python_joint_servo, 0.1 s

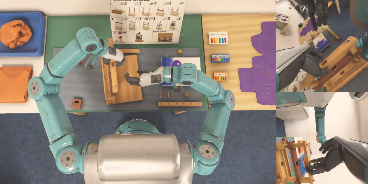R joints 61 32 -38 126 91 -56 -49, 391 17 384, 44 62 -65, -46 77 43, 44, tips 15 17 124, 24 77 125, 6 76 125. L joints 88 32 -59 96 95 -95 -21, 464 117 315, -3 22 -98, -9 97 22, 27, tips 16 -25 125, 24 -67 125, 7 -67 126. Torso joints 329. Base. Camera 178 5 1154, 18 -1 -98, 0 -100 0
right.servo_j([1.070, 0.560, -0.668, 2.201, 1.583, -0.981, -0.847])
right.gripper.move(0.044)
right.move_thumb(0.015, 0.017, 0.124)
right.move_index(0.024, 0.077, 0.125)
right.move_middle(0.006, 0.076, 0.125)
left.servo_j([1.529, 0.559, -1.023, 1.672, 1.654, -1.656, -0.372])
left.gripper.move(0.027)
left.move_thumb(0.016, -0.025, 0.125)
left.move_index(0.024, -0.067, 0.125)
left.move_middle(0.007, -0.067, 0.126)
torso.move(0.329)
base.move(0.000, 0.000, 0.000)

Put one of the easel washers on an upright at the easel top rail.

left.gripper.move(0.033)
left.move_thumb(0.016, -0.023, 0.125)
left.move_index(0.024, -0.071, 0.125)
left.move_middle(0.007, -0.071, 0.126)
